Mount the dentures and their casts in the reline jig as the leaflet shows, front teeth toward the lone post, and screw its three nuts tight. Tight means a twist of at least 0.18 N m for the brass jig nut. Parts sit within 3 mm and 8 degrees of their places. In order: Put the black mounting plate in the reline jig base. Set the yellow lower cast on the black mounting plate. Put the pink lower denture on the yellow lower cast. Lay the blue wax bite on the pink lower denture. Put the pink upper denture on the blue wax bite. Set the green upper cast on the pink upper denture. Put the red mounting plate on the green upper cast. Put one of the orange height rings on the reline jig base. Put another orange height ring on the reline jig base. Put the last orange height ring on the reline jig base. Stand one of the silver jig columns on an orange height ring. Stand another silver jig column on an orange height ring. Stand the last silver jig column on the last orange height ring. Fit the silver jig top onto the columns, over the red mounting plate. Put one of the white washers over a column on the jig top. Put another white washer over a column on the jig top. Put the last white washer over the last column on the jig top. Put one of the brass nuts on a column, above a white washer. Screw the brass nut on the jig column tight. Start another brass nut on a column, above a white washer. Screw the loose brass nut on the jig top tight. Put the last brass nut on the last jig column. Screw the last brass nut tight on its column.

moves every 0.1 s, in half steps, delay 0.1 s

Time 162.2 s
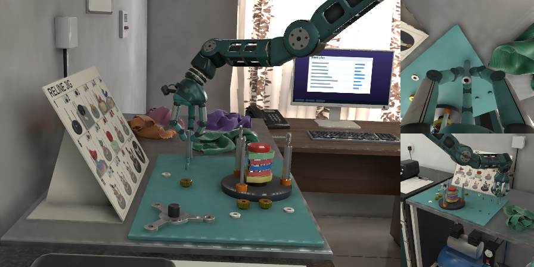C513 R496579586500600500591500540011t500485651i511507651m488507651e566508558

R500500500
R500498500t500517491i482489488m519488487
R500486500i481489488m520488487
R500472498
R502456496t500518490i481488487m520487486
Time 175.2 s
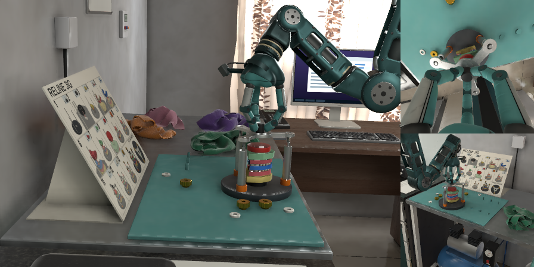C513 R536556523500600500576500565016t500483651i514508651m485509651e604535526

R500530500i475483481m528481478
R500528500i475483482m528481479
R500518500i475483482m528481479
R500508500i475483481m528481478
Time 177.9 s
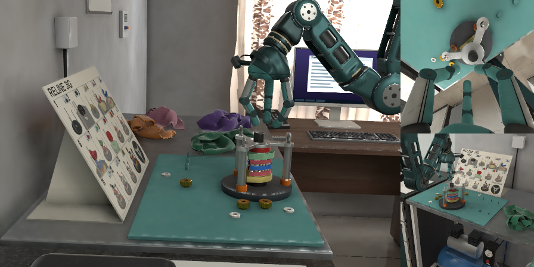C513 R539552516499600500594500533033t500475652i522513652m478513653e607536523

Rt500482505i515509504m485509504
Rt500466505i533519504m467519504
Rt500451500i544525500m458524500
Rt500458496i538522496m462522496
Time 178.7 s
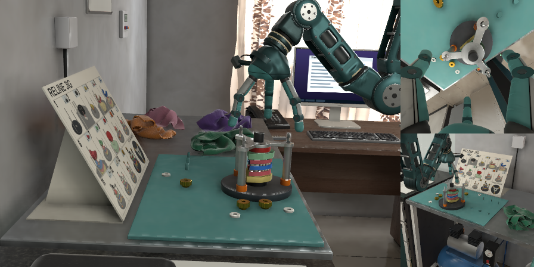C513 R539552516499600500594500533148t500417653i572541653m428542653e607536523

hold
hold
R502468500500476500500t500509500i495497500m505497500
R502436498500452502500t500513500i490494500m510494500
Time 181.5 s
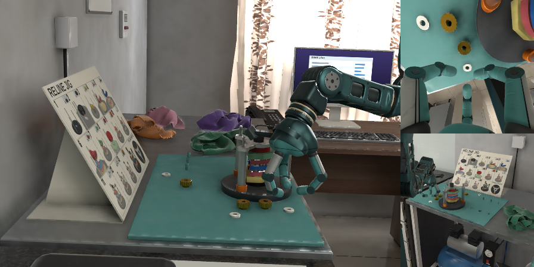C513 R550586490500600500581500559034t500469638i520511635m480512636e625537525

R500522500
R500542500
R500548500
R500542500
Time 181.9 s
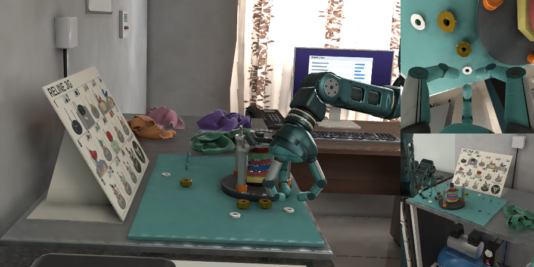C513 R550590490500600500581500559032t500475636i521512637m479512636e625537525

R500524500
hold
hold
hold
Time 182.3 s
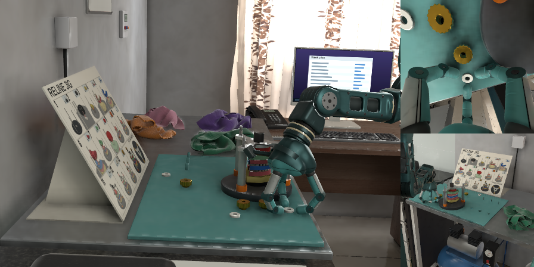C513 R550596490500600500581500559032t500475636i521512637m479512636e625537525

Rt500506500i495497500m505497500
Rt500511500i490494500m510495500
Rt500502499i497498499m502499499
Rt500499500i499499500m501499500
Rt500498499i499499499m501499499
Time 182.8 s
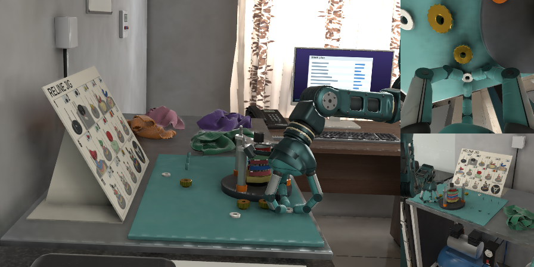C513 R550596490500600500581500559018t500483636i515509637m485509637e625537525

Rt500503499i495497498m505497498
Rt500505498i493496496m507496496
Rt500504501i497498501m503498501
Rt500500501i499500500m500500501
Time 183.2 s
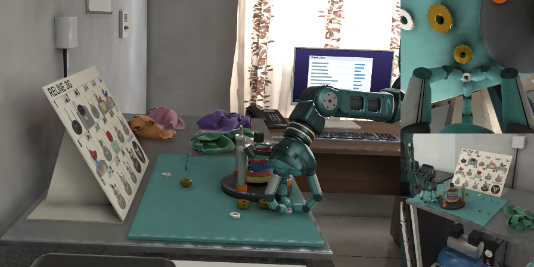C513 R550596490500600500581500559016t500482635i513508636m486508635e625537525

Rt500502499i497498498m503498498
Rt500503497i495497496m505497496
Rt500502498i496498497m503498497
Rt500503498m504498497
Ri495497496m505497497
Rt500504498i494497496m506497496
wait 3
R492478504500502500500
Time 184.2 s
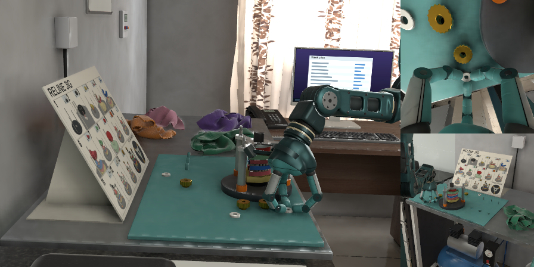C513 R550596490500600500581500559016t500482636i513508636m486508636e625537525

R484452508500504500500
R474426514500506500500
R468410520500510500500
R464404525500510500500
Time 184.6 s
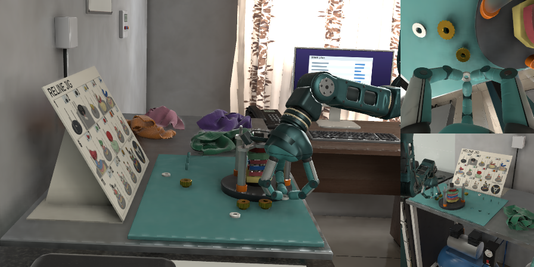C513 R547587492500600500582500557016t500482636i513508636m486508636e623537524

R464408529500510498500
R462410533500512498500
R459412539502512500500
R451420545502512500500
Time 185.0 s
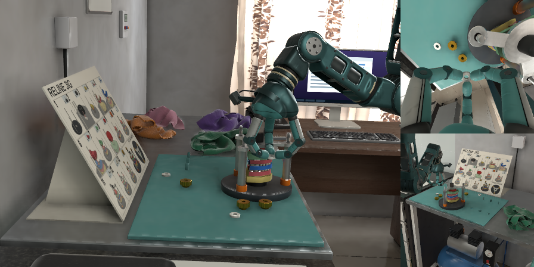C513 R539566498500600499587501550016t500482636i513508636m486508636e613536522

R447432547502512498500
R453470541502512498500
R464506531500508500500
R482514516
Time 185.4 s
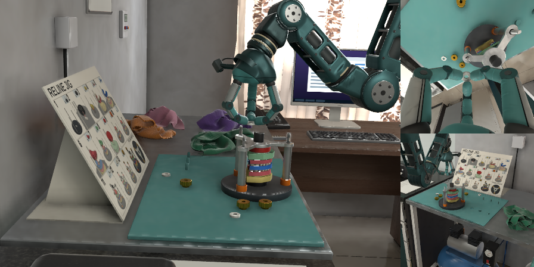C513 R528553508500600500591500542016t500482636i513508636m486508636e598534521

hold
hold
hold
R502516498
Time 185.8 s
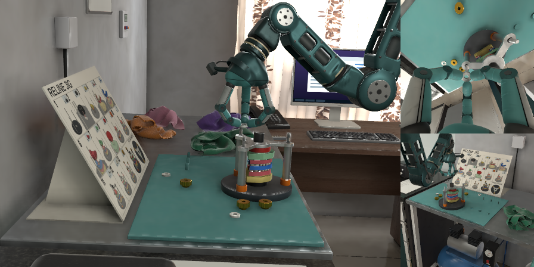C513 R526555510500600500591500541016t500482636i513508636m486508636e597534522

R504532498
R504532498
R502524498
R502522498
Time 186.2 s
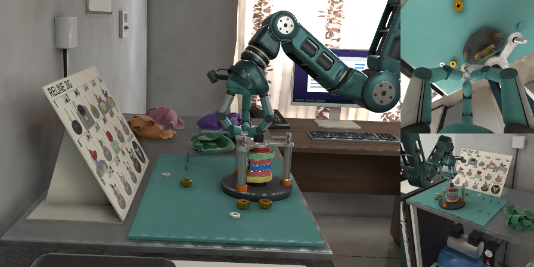C513 R527560509500600500591500541016t500482636i513508636m486508636e600534522

R502524500
R500524498
R500520498
R502512498
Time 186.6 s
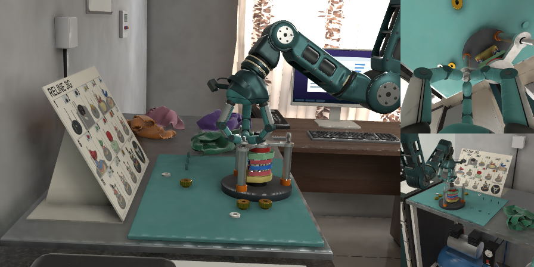C513 R527565509500600500591500541016t500482636i513508636m486508636e603535522

hold
hold
hold
Rt500503498i495498497m504498498
Rt500501499i498499499m502499499
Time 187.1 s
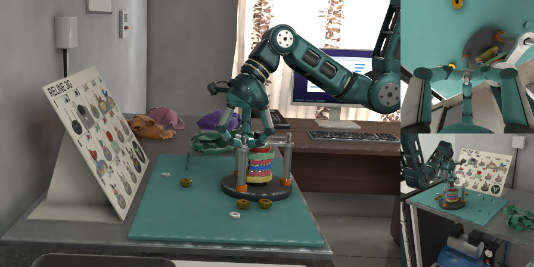C513 R527566509500600500591500541016t500482636i513508636m486508636e603535522

Rt500499500i501500500m499500500
Rt500498500i501501500m499501500
Rt500497500i502501500m498501500
R500500500t500497500i503501500m497502500
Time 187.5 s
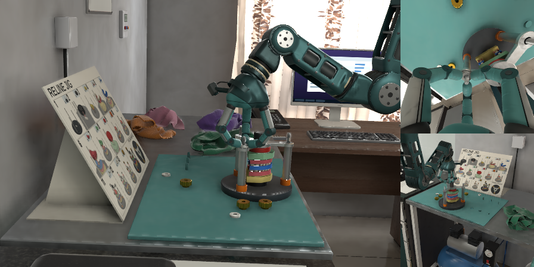C513 R527566509500600500591500541018t500481636i514508636m486508636e604535522

Rt500495500i506504500m494503500
Rm494503500
Ri505503500
Rm497502501
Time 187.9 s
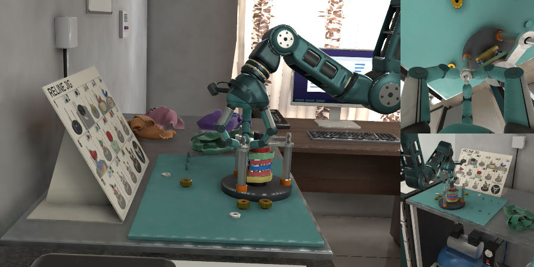C513 R527567509500600500591500541029t500476636i520511636m481511636e604535522

R500496500
R500476498
R498454492500498500500
R494448470502486500500
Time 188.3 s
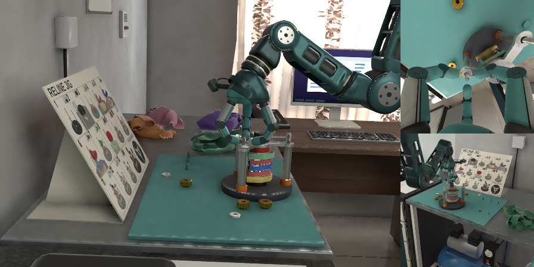C513 R527563509500600500591501541033t500475636i521512636m479512636e603535522

R487458448502476500500
R483496430500468498500
R481538424500466498500
R481564428500470500500
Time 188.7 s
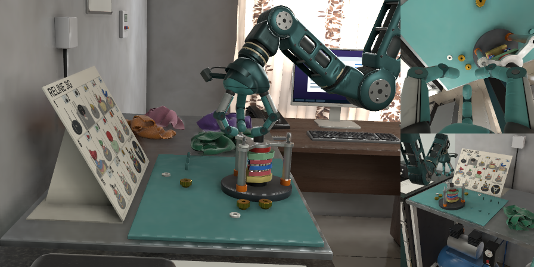C513 R524559497500600501582500557033t500475636i521512636m478512636e595533519

R483574438498474502500
R487582450498478500500
R491586462498484500500
R494578474498490502500
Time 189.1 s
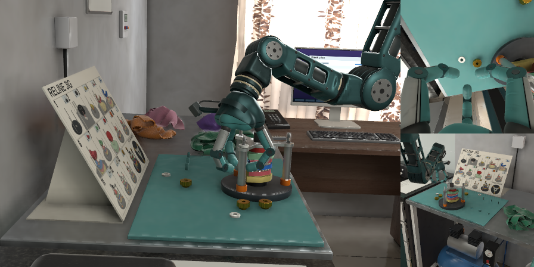C513 R521575484501600501570499572033t500475636i521512636m478512636e594532516

R496564486498494502500
R500536494498496502500
R500512498
hold
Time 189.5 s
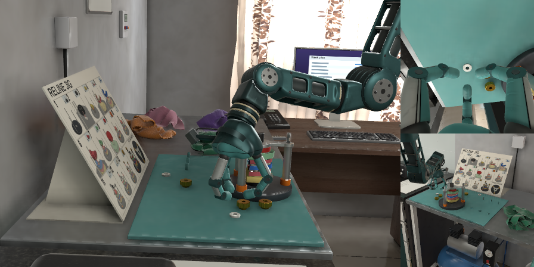C513 R520586481500600500566500575033t500475636i521512636m478512636e594532515

hold
R502522502
R502544500
R502548500
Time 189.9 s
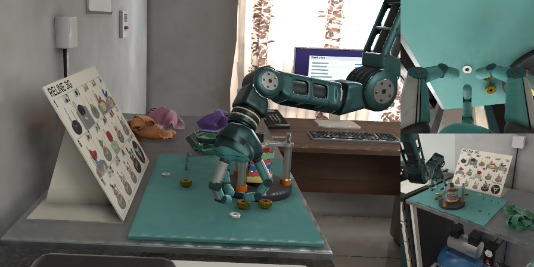C513 R521589482500600500567500575033t500475636i521512636m478512636e595533515

R500538500
R500524500
hold
hold
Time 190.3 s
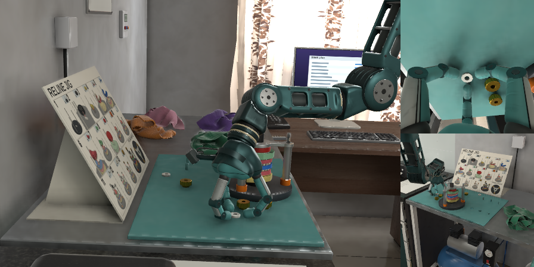C513 R520596481500600500567500575033t500475636i521512636m478512636e595533515

hold
Rt500506500i496497500m505497500
Rt500511500i491495500m510494500
Rt500502500i498499499m502499499
Rt500503498i496498497m504498497
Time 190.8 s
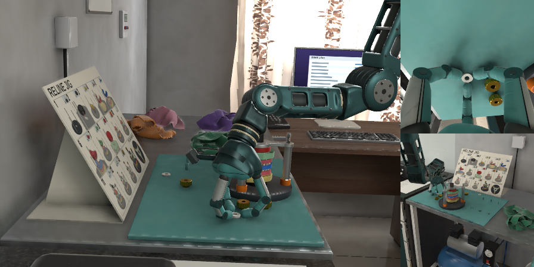C513 R520596481500600500567500575020t500482636i517510636m484509637e595533515

Rt500501500i497499500m503498500
Rm503498501
Rt500503502m503498502
Rt500499500i500500501m501500500
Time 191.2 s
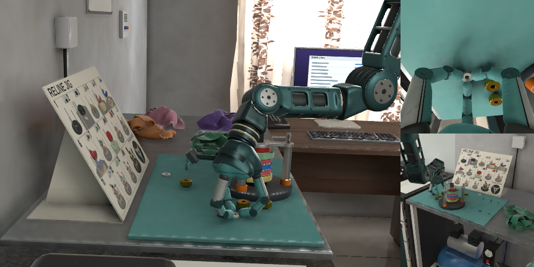C513 R520596481499600500567501575016t500483636i515508636m486508636e595533515

Rt500501499i497499498m503498498
Rt500502498i496498497m504498496
hold
hold
Rm505497497
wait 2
R504472506500496500500
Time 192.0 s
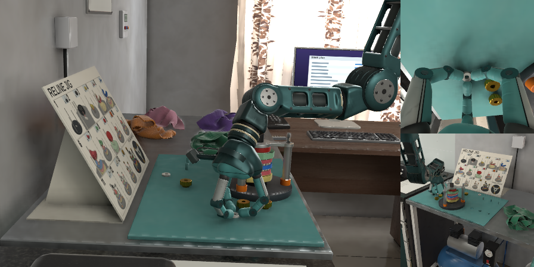C513 R521596481499600500567501575016t500483636i514508636m487508636e595533515

R510438512498492498500m504498497
R516412522498488498500
R524402532498484498500t500503498i495497497m505497497
R531398540498480500500t500504497i494497496m505497496
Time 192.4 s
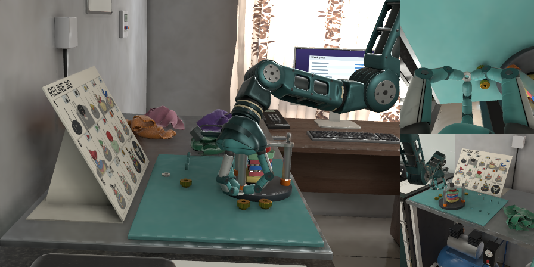C513 R523582485500600499561501579016t500483636i514508636m487508636e597533517

R535400545500478500500m506497496
R541408551502474498500
R547416559502472498500
R553424567500472502500
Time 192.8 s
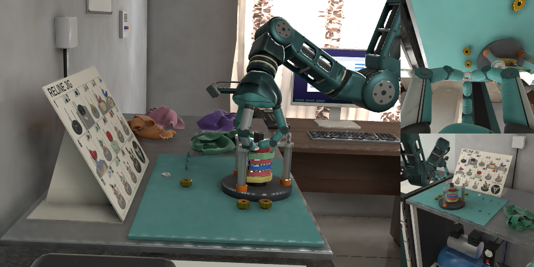C513 R531561495499600498546502589016t500483636i514508636m487508636e598534520

R559434575498474508500
R565446583488484522500
R567458583482498530500
R559476565494522514500
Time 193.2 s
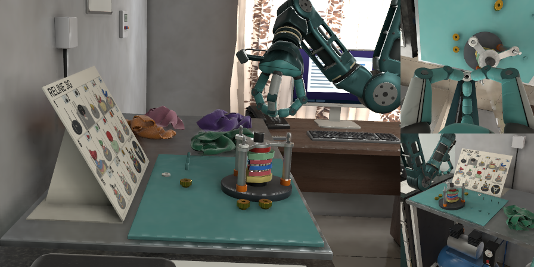C513 R544548511487599491533513594016t500483636i514508636m487508636e604535525

R541496543508548490500
R518516524512572472500
R506528514509584466500
R506540514504582478500
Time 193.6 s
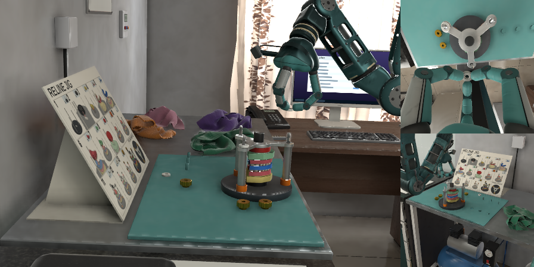C513 R552548520494600499568505574016t500483636i514508636m487508636e614537524

R510546516498568494500
R512530514498540502500
R508510506500514502500
hold
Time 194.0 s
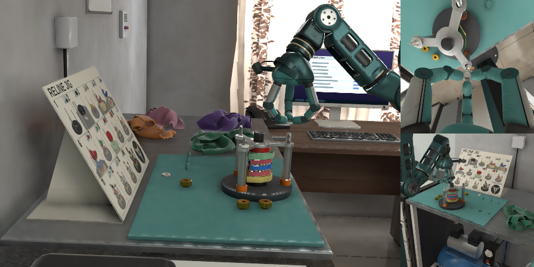C513 R554555523500600500591500540016t500483636i514508636m487508636e622537523

hold
hold
hold
R502514500
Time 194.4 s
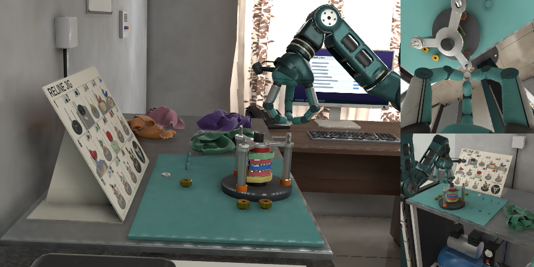C513 R553555523500600500591500540016t500483636i514508636m487508636e622537523

R504528498
R502530498
R498526500
R498522500
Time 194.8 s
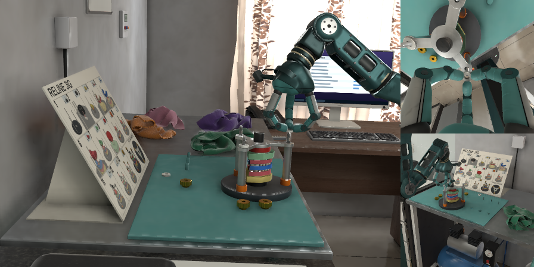C513 R554560522500600500591500541016t500483636i514508636m487508636e626537522

R500522500
R498522500
R498520500
R498512500
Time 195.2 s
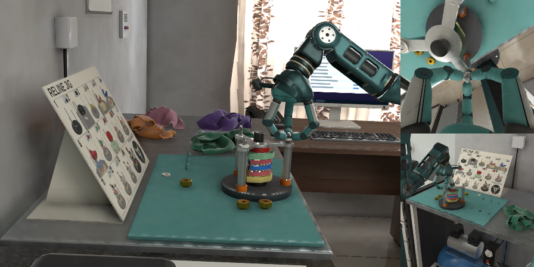C513 R554565523500600500591500541016t500483636i514508636m487508636e628536522

hold
hold
hold
Rt500502499i497498498m503498499
Rt500500501i499500500m501500500
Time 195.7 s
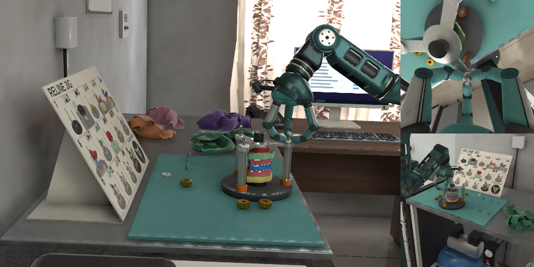C513 R554566523500600500591500541016t500483636i514508636m487508636e629536522

Rt500499500i501501500m499500500
Rt500498500i502501500m498501500
Rt500497500i503502500m497501500
Rt500495500i504502500m495503500
